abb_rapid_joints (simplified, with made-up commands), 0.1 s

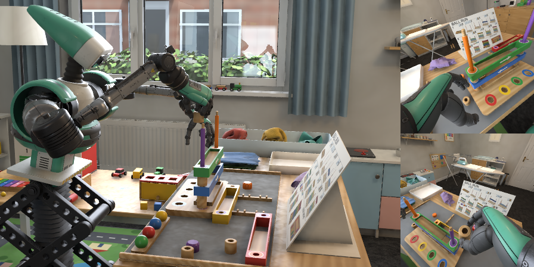R joints 92 61 -52 109 93 -73 48, 519 -152 340, -9 52 -85, 99 17 0, 15, tips 15 26 124, 16 65 126, 7 45 63, -10 43 56, -22 42 51. L joints 105 92 -94 123 98 -49 23, 455 250 168, -10 -38 -92, -98 22 2, 68, tips 15 -5 125, 24 -88 125, 6 -89 125, -10 -40 66, -21 -39 59. Torso joints 189. Base. Camera 731 -1541 549, -15 97 -19, 99 15 1
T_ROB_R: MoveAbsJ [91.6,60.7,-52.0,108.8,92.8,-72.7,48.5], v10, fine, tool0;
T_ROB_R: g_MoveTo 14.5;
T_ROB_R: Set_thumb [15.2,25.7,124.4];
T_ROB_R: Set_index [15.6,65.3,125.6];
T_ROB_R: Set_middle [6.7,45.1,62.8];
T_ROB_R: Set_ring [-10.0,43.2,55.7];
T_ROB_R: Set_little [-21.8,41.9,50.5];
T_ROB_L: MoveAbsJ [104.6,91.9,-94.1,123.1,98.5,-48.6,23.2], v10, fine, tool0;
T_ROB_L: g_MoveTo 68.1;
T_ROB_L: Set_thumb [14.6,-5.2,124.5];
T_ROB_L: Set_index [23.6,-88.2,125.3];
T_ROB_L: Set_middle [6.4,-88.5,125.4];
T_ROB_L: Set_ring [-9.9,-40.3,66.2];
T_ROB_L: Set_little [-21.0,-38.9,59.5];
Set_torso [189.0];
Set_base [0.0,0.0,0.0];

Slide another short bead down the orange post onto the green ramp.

T_ROB_R: MoveAbsJ [92.5,57.2,-53.0,108.9,90.0,-72.9,51.9], v150, fine, tool0;
T_ROB_R: g_MoveTo 0.0;
T_ROB_R: Set_thumb [15.5,37.0,121.3];
T_ROB_R: Set_index [16.7,54.7,122.8];
T_ROB_R: Set_middle [6.7,45.2,62.7];
T_ROB_R: Set_ring [-10.1,43.5,55.5];
T_ROB_R: Set_little [-21.4,41.9,50.5];
T_ROB_L: MoveAbsJ [100.5,90.1,-97.5,111.9,115.9,-43.2,3.5], v500, fine, tool0;
T_ROB_L: g_MoveTo 68.0;
T_ROB_L: Set_thumb [14.6,-5.5,124.5];
T_ROB_L: Set_index [23.6,-87.8,125.3];
T_ROB_L: Set_middle [6.3,-88.6,125.4];
T_ROB_L: Set_ring [-10.0,-39.9,65.6];
T_ROB_L: Set_little [-20.8,-38.9,59.5];
Set_base [0.1,0.1,0.0];
